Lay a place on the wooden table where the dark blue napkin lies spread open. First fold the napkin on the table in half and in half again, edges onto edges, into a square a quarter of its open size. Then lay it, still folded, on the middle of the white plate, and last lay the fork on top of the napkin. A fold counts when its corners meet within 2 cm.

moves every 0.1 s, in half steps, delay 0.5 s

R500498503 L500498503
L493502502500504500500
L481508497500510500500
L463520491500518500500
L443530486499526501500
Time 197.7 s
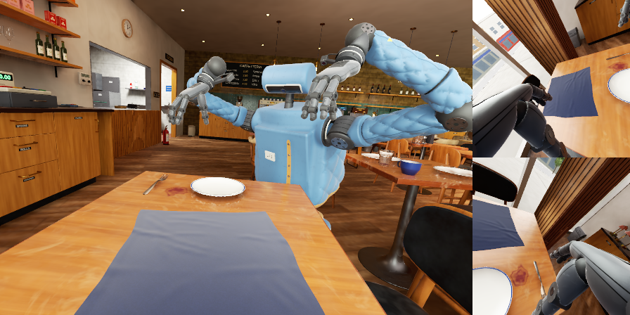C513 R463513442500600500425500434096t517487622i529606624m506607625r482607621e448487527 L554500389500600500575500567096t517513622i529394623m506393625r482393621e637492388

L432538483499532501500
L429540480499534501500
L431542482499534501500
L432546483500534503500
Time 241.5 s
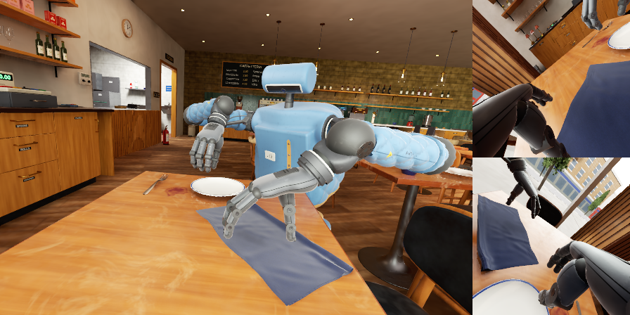C513 R483544416496600492471491405046t517516624i526578625m506578625r485578621e452511509 L516555346486599497599514498096t517513622i529396624m506393625r482393621e615518378

R501492547504490498500 L494498570500536494500
R501492547504490498500 L494498570498536493500
R501492544504490498500 L494500570498536493500
R501492541504490498500e489494530 L495500565500536494500
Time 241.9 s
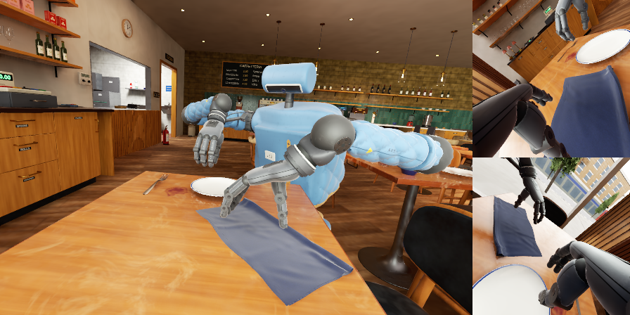C513 R483543426497600494478494403046t517516624i526578625m506578625r485578621e448511517 L515555361490600500595509470096t517513622i529396624m506393625r482393621e613518378

R501494538504492498500 L496504555500536494500e463500499
R500492540504492498500 L497514546501526496500e470502500
R501492544503492500500 L498526536500512497500
R502494534503494500500 L500530521
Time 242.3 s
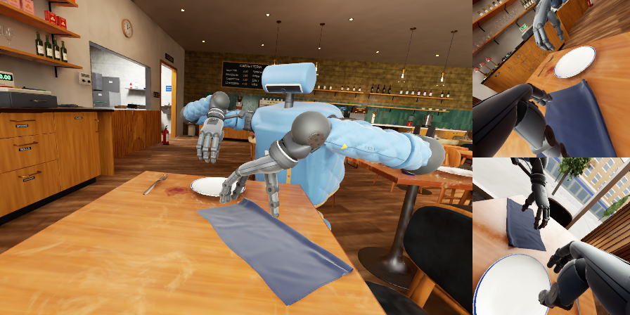C513 R483542436499600497485496401046t517516624i526578625m506578625r485578621e445511524 L514555375495600501584505445096t517513622i529396624m506393625r482393621e609518378

R501496520 L501524508500502500500
R502496510 L501512501
hold
hold
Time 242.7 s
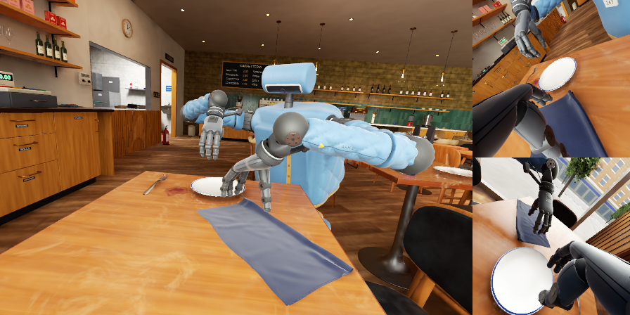C513 R483541444500600499492499400046t517516624i526578625m506578625r485578621e442509532 L513558387499600501570502428096t517513622i529396624m506393625r482393621e603519377

R499498501
L501498501
hold
hold
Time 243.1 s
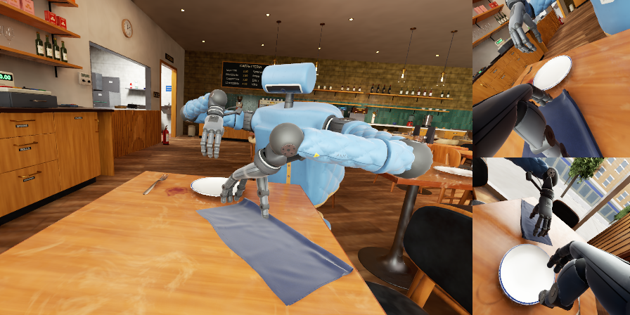C513 R484540448500600500494500400046t517516624i526578625m506578625r485578621e442509535 L513563388499600501568502427096t517513622i529396624m506393625r482393621e603521378

R501498501 L500498500
hold
hold
hold
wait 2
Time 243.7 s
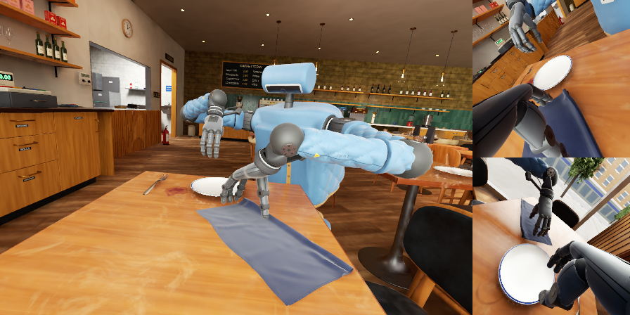C513 R483540448500600500494500400046t517516624i526578625m506578625r485578621e442509536 L513563388499600501569502427096t517513622i529396624m506393625r482393621e603521378

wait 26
L501498501
L501502501500498500500
L501506499
L501508499
hold
L500504503
L500506503
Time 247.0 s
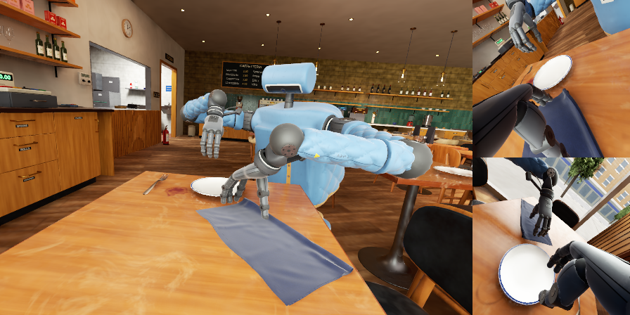C513 R483540448500600500494500400046t517516624i526578625m506578625r485578621e442509535 L513563388499600501569502428096t517513622i529396624m506393625r482393621e603521378

L500506503
L501504501
hold
L501498501
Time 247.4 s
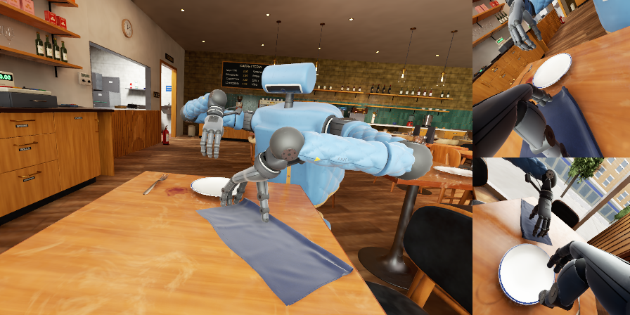C513 R483540448500600500494500400046t517516624i526578625m506578625r485578621e442509535 L513565387499600501569502428096t517513622i529396624m506393625r482393621e603522378

L500498503
hold
hold
hold
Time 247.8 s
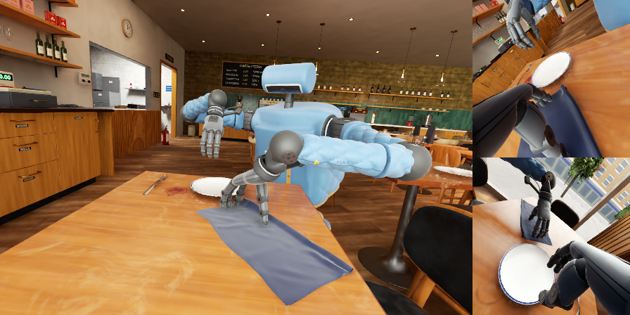C513 R483540448500600500494500400046t517516624i526578625m506578625r485578621e442509535 L513567387499600501569502428096t517513622i529396624m506393625r482393621e603523378

hold
hold
L501498501
L501500501
L501502501
hold
L500500503
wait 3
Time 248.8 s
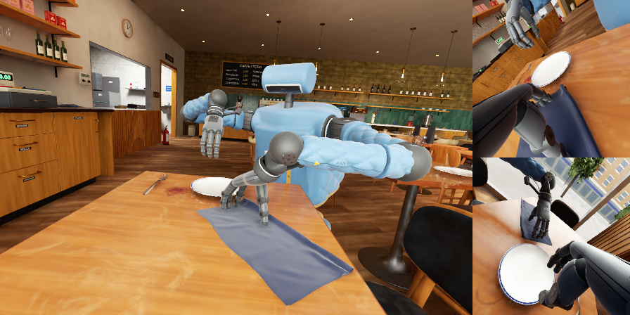C513 R483540448500600500494500400046t517516624i526578625m506578625r485578621e442509535 L513567387499600501569502428096t517513622i529396624m506393625r482393621e603523378

hold
L501500501
hold
L501502501
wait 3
L503502503t501499500
L510502504500504500500
L519502506500510500500
L532502509499516499500
L542504510500522497500
L547504510501524499500
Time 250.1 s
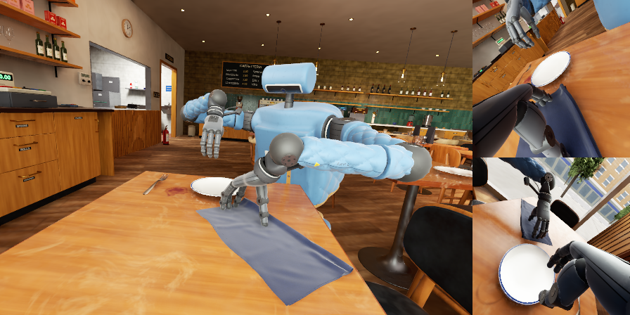C513 R483540448500600500494500400046t517516624i526578625m506578625r485578621e442509535 L513568387498600502569502428096t517513622i529396624m506393624r482393621e603523378

L549504511501526499500
L550504510499526499500m500502501
L549504511499526499500t501499500
L549504511500524497500
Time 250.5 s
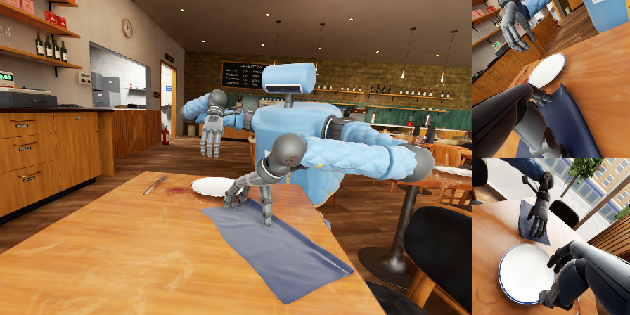C513 R483540448500600500494500400046t517516624i526578625m506578625r485578621e442509535 L517568388498600501563502422096t517513622i529396624m506392624r482393621e606524378

L549504511500526497500t501498500m500503501
L549504511500526497500t501497500
L545504510500524497500t501496501m500504501
L536504508500518497500
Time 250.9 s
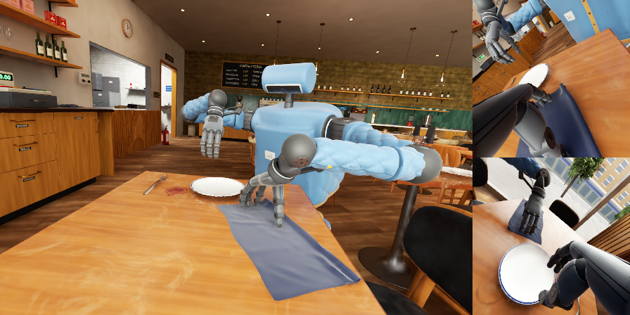C513 R483540448500600500494500400046t517516624i526578625m506578625r485578621e442509535 L527568390498600501547502412096t517512622i529396624m506391624r482393621e611524378

L526504507500512497500m500504501
L514504505
hold
L504504501499502499500
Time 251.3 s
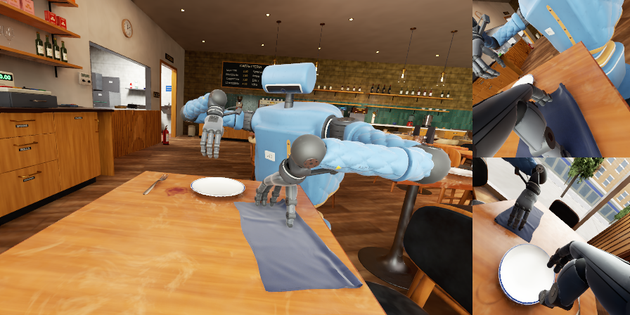C513 R483540448500600500494500400046t517516624i526578625m506578625r485578621e442509535 L535568392499600502532502405096t517510621i529396624m506391624r482393621e615524379

hold
hold
hold
Lt502499500
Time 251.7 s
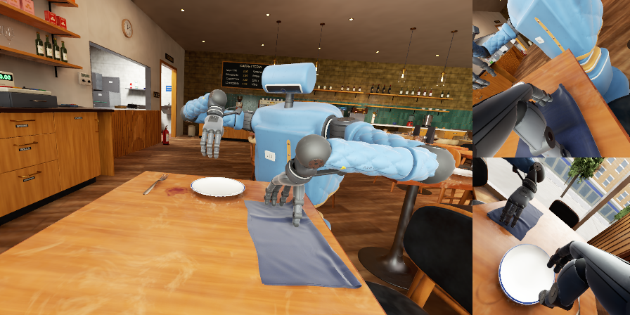C513 R483540448500600500494500400046t517516624i526578625m506578625r485578621e442509535 L540568393499600502523502403096t517509622i529396624m506393625r482393621e617524379

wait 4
Lm500503500
Lt500499501
hold
hold
Lm500502501
R500498500 Lt500499500
Lt500500499m500501501
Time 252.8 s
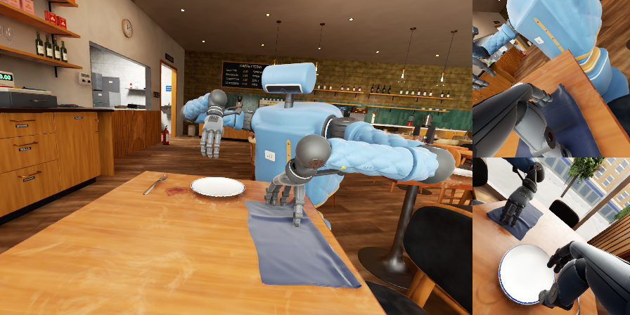C513 R483540448500600500494500400046t517516624i526578625m506578625r485578621e442509535 L541568393499600502523502403096t518509622i529396624m506393624r482393621e617524379

hold
hold
Lt500499501
hold
hold
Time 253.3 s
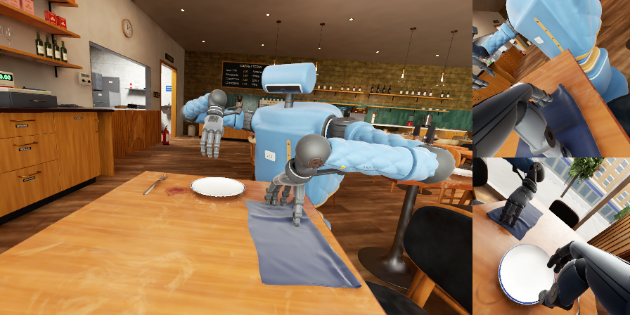C513 R483540448500600500494500400046t517516624i526578625m506578625r485578621e442509535 L541567393499600502522502403096t518508623i529396624m506394624r482393621e617524379

hold
Lt500499500
Lt500500499
Lm500501500
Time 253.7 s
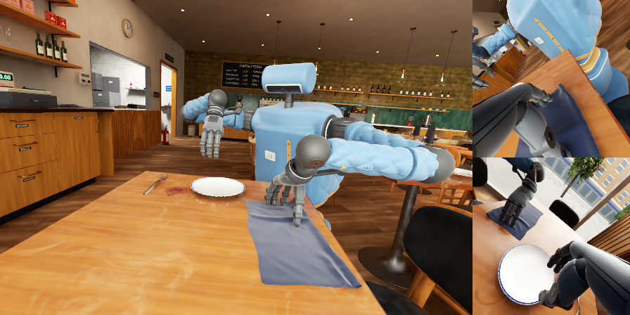C513 R483540448500600500494500400046t517516624i526578625m506578625r485578621e442509535 L541568393499600502523502403096t518509622i529396624m506393625r482393621e617524379

hold
hold
hold
Lm500501501
hold
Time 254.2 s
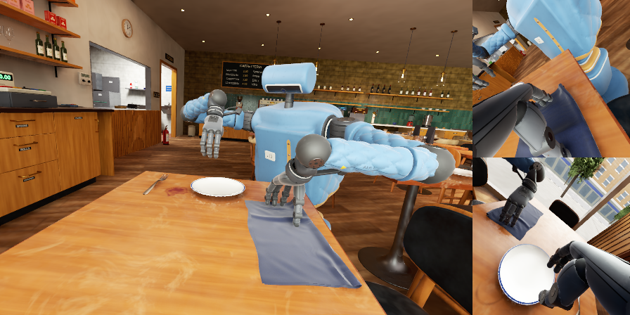C513 R483540448500600500494500400046t517516624i526578625m506578625r485578621e442509535 L541567393499600502523502403096t518508622i529396624m506393625r482393621e617524379

hold
hold
hold
hold
Lm500500501
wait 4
Lm500500499
hold
hold
hold
Lm500501501
hold
hold
hold
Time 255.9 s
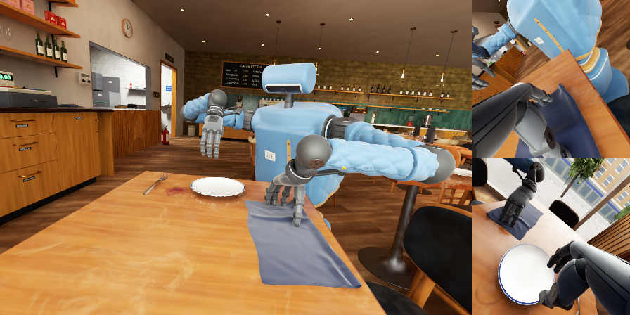C513 R483540448500600500494500400046t517516624i526578625m506578625r485578621e442509535 L541568393499600502523502403096t517509622i529396624m506393624r482393621e617524379

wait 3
L502504507
L505504515499502499500
L507502528499504499500
L508502542499506499500
L507502552499506499500
L508502555499508499500
L509502553499508499500
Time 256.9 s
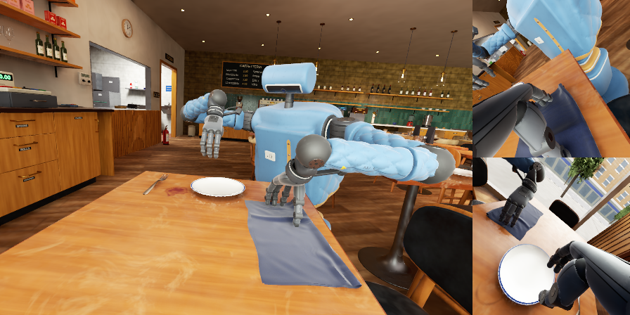C513 R483540448500600500494500400046t517516624i526578625m506578625r485578621e442509535 L541568393499600502522502403096t517509622i529396624m506393624r482393621e617524379

L509502553499508499500m500500501
L510502555499508499500
L509502556499506499500t500502501
L507500549497506497500t500504500
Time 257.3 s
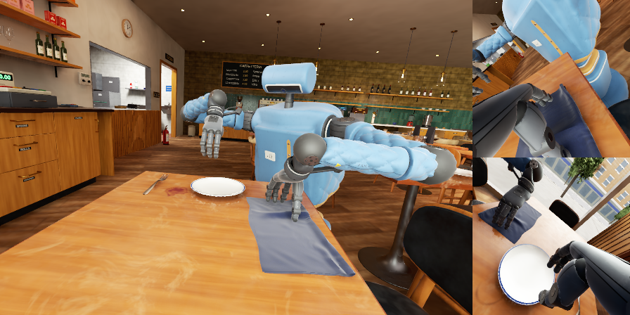C513 R483540448500600500494500400046t517516624i526578625m506578625r485578621e442509535 L542568401499600502519502402096t517509622i529396624m506393625r482393621e618524379

L505500539494504498500
L503500532489502498500t500502500m500499500
L505500528489500498500
L503502524489500498500
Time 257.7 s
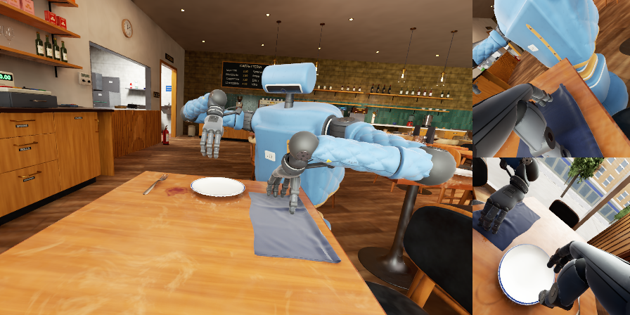C513 R483540448500600500494500400046t517516624i526578625m506578625r485578621e442509535 L543567412500600502514502401096t517508622i529396624m506393625r482393621e618525379

L503504518
L502504513493502499500m500498500
hold
Lm500497500
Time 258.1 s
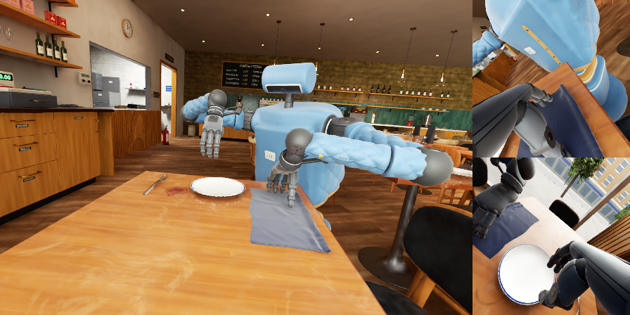C513 R483540448500600500494500400046t517516624i526578625m506578625r485578621e442509535 L544567421500600498511498401096t517513622i529396624m506394625r482393621e616525379

hold
Lm500497500
R506498500 L503500503497500497500t500495501i500505500m500505500r501506500
R514498499 L503488503t500490501i499510500m500512500r501511500
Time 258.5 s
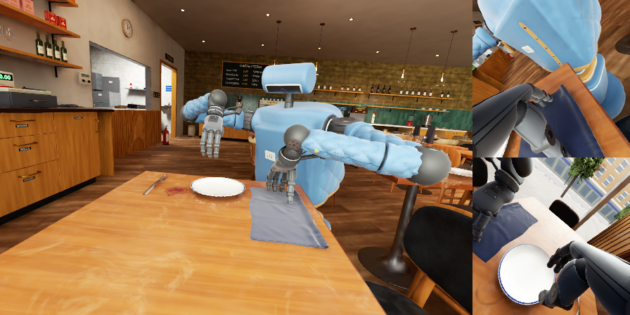C513 R483540448500600500494500400046t517516624i526578625m506578625r485578621e442509535 L544566424500600495512495401096t517513622i529396624m506394625r482393621e615525379

R528500495 L501468499t499489501i499512500m500513500r501511500
R543502490 L497446495t499488500i499512500m500512500r501511500
R559506485 L489446477501502499500t500487500i499513500m500512500r501511500
R574510480500498500500 L474458448503506500500t500487500i499513500m500512500r501511500
R584514478 L463474424503510500500t500488500i500505500m500512500r501511500
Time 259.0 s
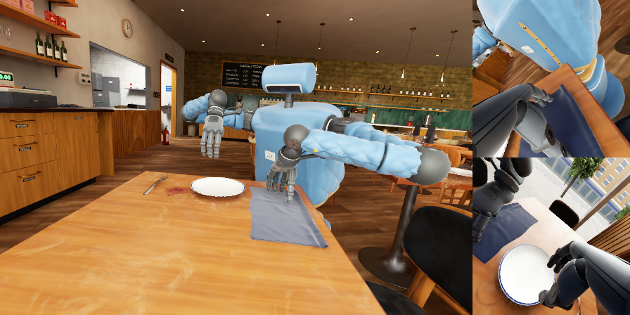C513 R484541448500600500493500400046t517516624i526578625m506578625r485578621e442509535 L545566424501600495512494401096t517510623i529399625m506395624r482397621e615525379

R584514478 L458486415503510500500t500494500i500505500m500505500r500505500e454496497
R581512478 L456494411503510500500t500496500m500505500r500505500e450494499
R581512478499500499500 L456494411500510500500t500499500i500502500m500501500r500504500
R584512475 L460496416500510500500t500491499i500505499m500504499
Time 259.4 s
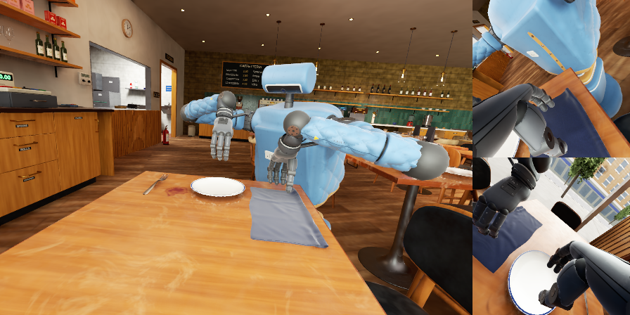C513 R494542445500600500494500400046t517516624i526578625m506578625r485578621e444509528 L543556420502600495510494401064t517494623i527416625m506412624r484411621e612522378

R586514469e552498429 L463496424500510500500t500499500i500501500m500501500
R587514462e561496428 L471496445500508500500t500492500i500505500m500503500
R588512455e567496431 L481496473t500503501i500498501m500499501
R585514450e574474437 L493498496
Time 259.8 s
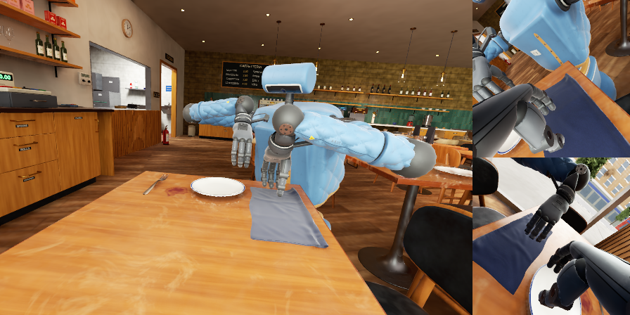C513 R512545439500600500494500400046t517516624i526578625m506578625r485578621e450509512 L533554400501600498502498400048t517486623i526422625m506421624r484420621e604521378

R580514446e576454447 L499500510
R569514441e571470456 L503502524t500502500
R549514436 L502504537
R529514435 L502508549500502500500
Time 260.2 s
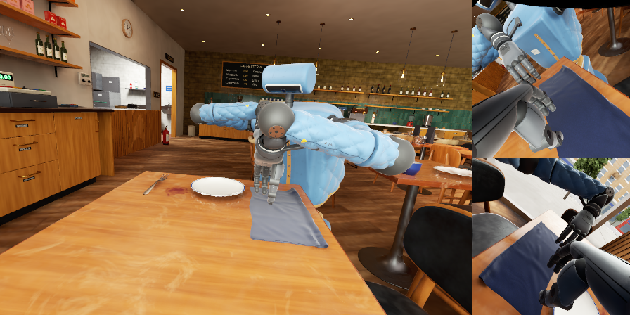C513 R531549431500600501494501400046t517516624i526578625m506578625r485578621e462508496 L526553386501600499496499400039t517480623i526426624m506424624r485422621e593520378

R509514436 L502512561500504500500
R499518443e526534483 L504518559
R494524455 L504526549501502501500
R497528470 L503528532e504512501
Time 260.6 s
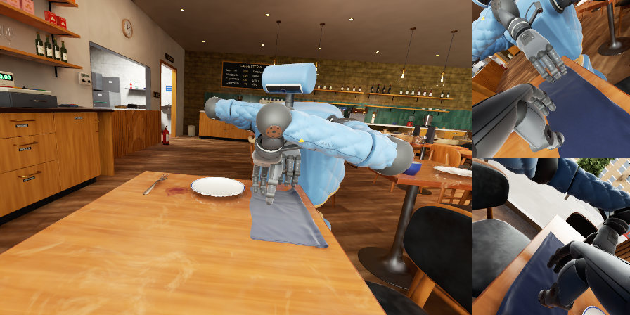C513 R548553418500600501494501400046t517516624i526578625m506578625r485578621e479501483 L526554389501600498496498400045t517484624i526423625m506422625r485422621e592520378

R496522489 L502522515
R497512500 L502512504500500500500
R499504504 L500506503
R500500503
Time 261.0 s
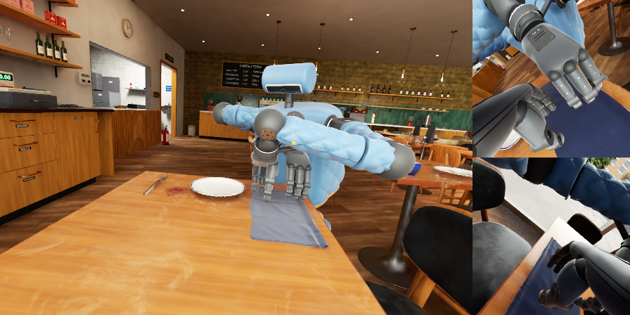C513 R550558404500600501494501400046t517516624i526578625m506578625r485578621e490507477 L526559401501600498494498400045t517484624i526423625m506422625r485422621e594524378

hold
hold
hold
hold
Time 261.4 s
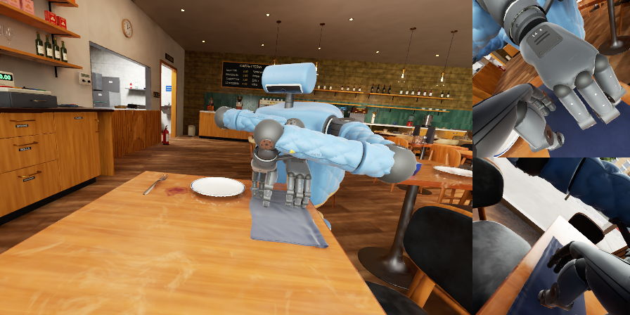C513 R550562402500600500494500400046t517516624i526578625m506578625r485578621e490509477 L527563403501600498494499400045t517484624i526423625m506422625r485422621e595525378

L500496503
R497496503
hold
R500496503
hold
R500498503
R500504503 L500502503
R502514504499502501500 L500510506
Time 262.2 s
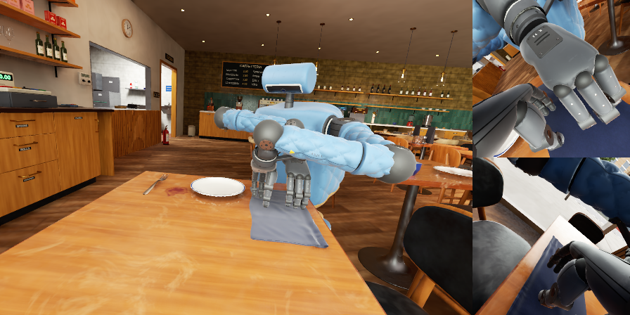C513 R550562402500600500494500400046t517516624i526578625m506578625r485578621e490510477 L527563403501600499494499400045t517484624i526423625m506422625r485422621e595525378

R502518504 L500514506501500501500
R500520506 L502516504
R499520504 L500516503
R500522503 L500516503
R500516503 L501514501
Rt501501500 L500512500i500499500
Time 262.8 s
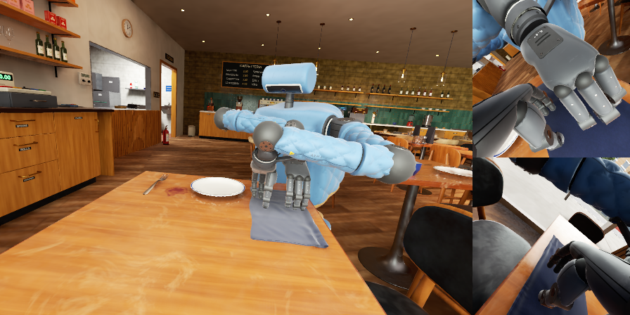C513 R550563402500600500494500400046t517516624i526578625m506578625r485578621e490510477 L526564403501600499494499400045t517484624i526423625m506422625r485422621e595525379

R499512501 L500510500
R499510501 L500508500
hold
Li500499500
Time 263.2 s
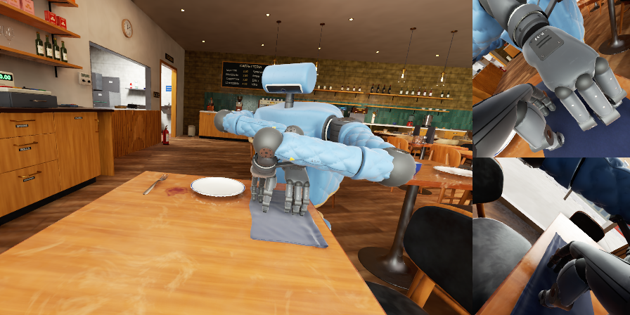C513 R550567402500600499493499400046t516515623i526578625m506577625r485578621e490513477 L527567404500600500493500400045t517484624i526423625m506423624r485422621e595527379

Rt501502501
Rm500501500 Li500498500
Rt501504500i500497500m500498500r500497500 Lt500497500i500502500m500502500r500503500
R500508503t500506500i500495500m500495500r500495500 L500506500t500495500i500504500m500505500r500505500
